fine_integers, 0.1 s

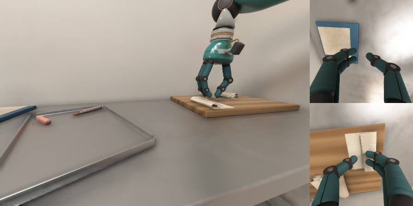R 494 -322 909, 1 6 -100, 14 99 6, 19, tips 0 -18 145, 12 18 147, -12 18 147. L 507 308 936, 19 0 -98, -98 1 -19, 21, tips 0 20 145, 12 -19 146, -12 -18 147. Base. Head -18 12. Camera 183 -29 956, 93 -30 -21, -31 -95 0
49365,-32199,90902,2188,31224,964,1874,0,-1825,14541,1152,1763,14664,-1151,1756,14681,50698,30828,93570,-21126,21299,-2099,2101,0,1960,14533,1151,-1871,14639,-1151,-1831,14653,0,0,0,-3126,2092

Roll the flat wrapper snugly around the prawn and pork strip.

49416,-32029,91401,2223,31322,663,1912,0,-1907,14539,1151,1776,14660,-1152,1784,14681,50683,30839,93568,-21125,21302,-2099,2176,0,1970,14531,1151,-1905,14634,-1151,-1841,14648,6,-8,0,-3122,2092
